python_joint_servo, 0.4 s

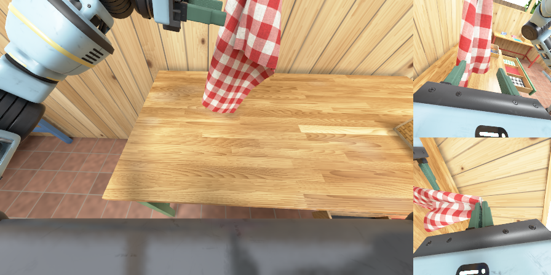R joints 149 19 -66 86 -123 98 -27, 599 -87 1327, 88 -1 -47, 46 -9 88, 3. L joints 114 27 -60 82 -50 51 -45, 585 -23 1160, 3 -98 -18, -100 -3 0, 70. Torso joints 356. Base. Head 0 55. Camera 204 0 1246, 57 0 -82, 0 -100 0
right.servo_j([2.600, 0.326, -1.155, 1.504, -2.152, 1.715, -0.466])
right.gripper.move(0.003)
left.servo_j([1.994, 0.472, -1.045, 1.432, -0.879, 0.892, -0.778])
left.gripper.move(0.070)
torso.move(0.356)
base.move(0.000, 0.000, 0.000)
head.move(0.001, 0.960)

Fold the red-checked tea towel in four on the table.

right.servo_j([2.599, 0.327, -1.155, 1.506, -2.153, 1.715, -0.464])
right.gripper.move(0.000)
left.servo_j([2.084, 0.427, -1.016, 1.311, -0.852, 0.979, -0.761])
left.gripper.move(0.077)
